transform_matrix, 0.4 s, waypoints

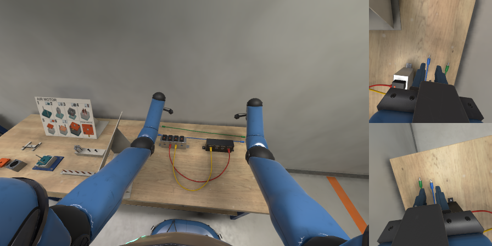R 693 -384 140, 0 -26 -97, -100 1 0, 27. L 703 270 140, 0 26 -97, 100 -2 0, 27. Base. Camera 111 7 790, 68 6 -73, 9 -100 0
right matrix: -0.010 -1.000 -0.003 0.693 -0.966 0.011 -0.257 -0.384 0.257 0.000 -0.966 0.140; gripper: 0.027
left matrix: 0.017 1.000 0.004 0.703 0.966 -0.017 0.259 0.270 0.259 0.000 -0.966 0.140; gripper: 0.027
base: 0.000 0.000 0.000

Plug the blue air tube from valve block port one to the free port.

right matrix: -0.015 -1.000 -0.003 0.693 -0.965 0.015 -0.261 -0.375 0.261 -0.001 -0.965 0.056
left matrix: 0.009 1.000 0.002 0.702 0.966 -0.009 0.259 0.265 0.259 -0.001 -0.966 0.057
